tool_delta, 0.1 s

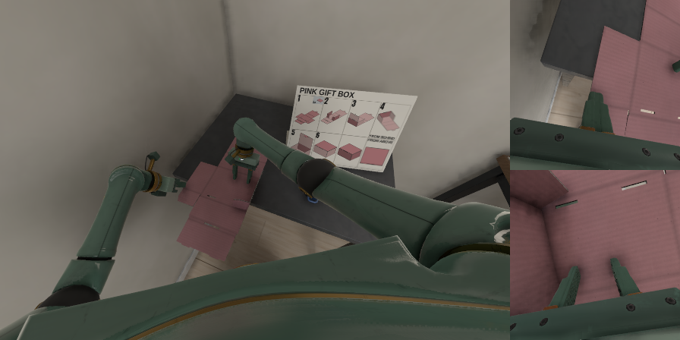R -53 592 365, -12 94 -32, -94 0 35, 49. L -287 583 331, 33 85 40, 92 -20 -33, 0. Base. Camera 1461, 0 82 57, 100 0 0

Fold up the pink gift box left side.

R497500509 B500500500
